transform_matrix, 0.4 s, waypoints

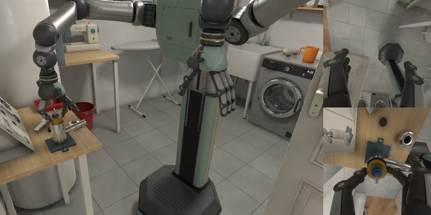R 620 -207 131, 0 0 -100, -99 -16 0, 40, tips 0 -31 145, 23 82 144, 0 27 146, -23 84 143. L 422 333 332, 0 0 -100, 0 -100 0, 126, tips 0 76 145, 23 -74 147, 0 -74 147, -23 -74 147. Base. Camera 914 621 573, -67 -60 -44, -68 73 5
right matrix: 0.162 -0.987 0.002 0.620 -0.987 -0.162 0.002 -0.207 -0.001 -0.003 -1.000 0.131; gripper: 0.040; thumb: 0.000 -0.031 0.145; index: 0.023 0.082 0.144; middle: 0.000 0.027 0.146; ring: -0.023 0.084 0.143
left matrix: 1.000 0.000 -0.002 0.422 0.000 -1.000 0.000 0.333 -0.002 0.000 -1.000 0.332; gripper: 0.126; thumb: 0.000 0.076 0.145; index: 0.023 -0.074 0.147; middle: 0.000 -0.074 0.147; ring: -0.023 -0.074 0.147
base: 0.000 0.000 0.000

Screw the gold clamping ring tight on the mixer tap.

right matrix: -0.629 -0.778 0.001 0.620 -0.778 0.629 -0.001 -0.207 0.000 -0.002 -1.000 0.131; gripper: 0.025; thumb: 0.000 -0.013 0.140; index: 0.023 0.081 0.144; middle: 0.000 0.002 0.137; ring: -0.023 0.082 0.144
left matrix: 1.000 0.000 -0.001 0.422 0.000 -1.000 0.001 0.333 -0.001 -0.001 -1.000 0.331
